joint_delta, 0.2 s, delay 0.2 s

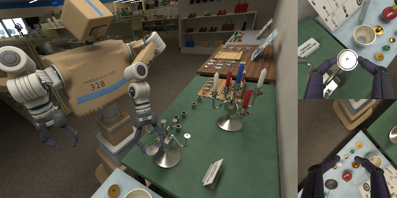R joints 146 51 -122 133 -77 31 115, 288 -326 262, 0 0 -100, 62 78 1, 36, tips 0 -27 146, 0 26 146. L joints 108 -15 -114 72 -50 -1 -123, 482 -92 168, 42 -28 -86, -58 -82 -1, 46, tips 0 32 146, 0 -31 146. Torso joints 481. Base. Camera 782 -338 637, -63 57 -53, 72 69 -12

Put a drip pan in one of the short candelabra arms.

Ri500501500 L493500496502504493500485t500488497i500516496 B500500500
